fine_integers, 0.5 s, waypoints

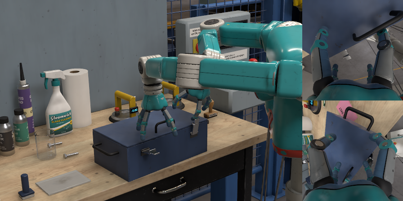R 379 -239 1076, 37 -35 -86, -32 82 -48, 93, tips 0 -56 123, 56 0 123, 0 51 123, -56 0 123. L 475 -69 1051, -5 4 -100, -47 -88 -1, 126, tips 0 73 123, 73 0 123, 0 -73 123, -73 0 123. Camera 247 1449 1650, 15 -94 -31, -99 -15 -3
37866,-23868,107573,-5886,27042,-6323,9309,0,-5592,12296,5608,0,12294,0,5058,12341,-5637,0,12281,47499,-6945,105106,-30194,7479,986,12610,0,7273,12311,7279,0,12309,0,-7280,12308,-7280,0,12308

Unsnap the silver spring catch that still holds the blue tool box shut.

34876,-20924,104703,-6742,26606,-6275,10075,0,-5567,12309,5579,0,12297,0,5858,12241,-5664,0,12263,47471,-6938,105132,-30192,7474,976,12610,0,7274,12311,7282,0,12307,0,-7281,12307,-7281,0,12307
